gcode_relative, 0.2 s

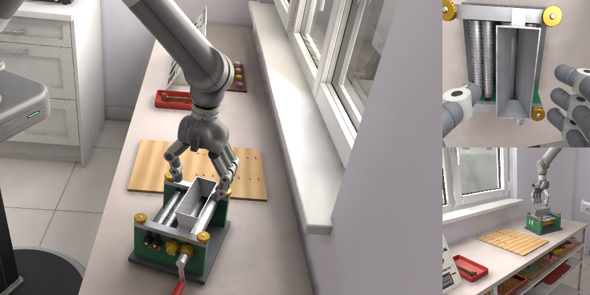R 600 163 218, 0 0 -100, 99 16 0, 83, tips 0 -54 176, 30 52 178, 0 52 178, -30 52 178. Base. Camera 961 -597 858, -32 78 -54, 89 44 10

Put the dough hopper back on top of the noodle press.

G91 G1 X-6.8 Y-2.3 Z22.4 A0.0 B0.0 C0.0 S84.2
